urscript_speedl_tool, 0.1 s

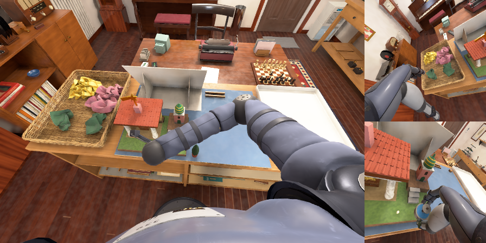R -57 597 277, -10 99 10, 55 -3 83, 37, tips 15 19 124, 23 71 125, 6 71 125, -10 43 56, -22 42 51. L -523 248 177, 0 100 0, 20 0 -98, 96, tips 15 12 123, 21 -106 124, 4 -106 125, -13 -107 122, -28 -104 102. Base. Head -11 56. Camera 713, 0 83 56, 100 0 0

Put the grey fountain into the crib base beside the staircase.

speedl(in_tool([0.082, -0.022, 0.111, 0.00, 0.00, 0.00]), a=5) # right
rq_move(195) # right
set_thumb([0.000, 0.000, 0.000]) # right
set_index([0.000, 0.000, 0.000]) # right
set_middle([0.000, 0.000, 0.000]) # right
set_ring([0.000, 0.000, 0.000]) # right
set_little([0.000, 0.000, 0.000]) # right
speedl(in_tool([0.000, 0.000, 0.000, 0.00, 0.00, 0.00]), a=5) # left
rq_move(0) # left
set_thumb([0.000, 0.000, 0.000]) # left
set_index([0.000, 0.000, 0.000]) # left
set_middle([0.000, 0.000, 0.000]) # left
set_ring([0.000, 0.000, 0.000]) # left
set_little([0.000, 0.000, 0.000]) # left
set_base([0.000, 0.000, 0.00])
set_head([0.00, 0.00])
